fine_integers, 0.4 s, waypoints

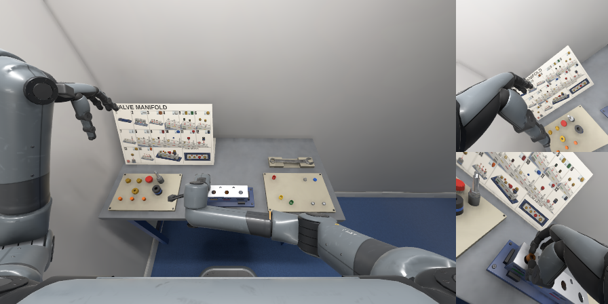R 454 117 64, 0 0 -100, 100 0 0, 5, tips 16 31 107, 25 58 109, 6 45 64, -14 43 56. L 491 356 437, 0 0 -100, -100 0 0, 96, tips 17 13 122, 29 -106 123, 6 -107 125, -18 -107 121. Base. Head 0 52. Camera 126 1 752, 62 0 -78, 0 -100 0
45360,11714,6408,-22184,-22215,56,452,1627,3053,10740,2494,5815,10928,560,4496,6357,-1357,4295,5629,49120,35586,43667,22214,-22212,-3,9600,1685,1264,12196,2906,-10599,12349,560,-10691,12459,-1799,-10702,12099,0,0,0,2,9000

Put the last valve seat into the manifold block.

45373,11629,6194,-22178,-22199,24,0,1832,3997,10372,2395,4817,10331,560,4499,6348,-1349,4305,5632,49126,35543,43670,22213,-22213,0,9600,1684,1264,12196,2906,-10599,12349,560,-10691,12459,-1799,-10702,12099,1,-1,2,18,8995
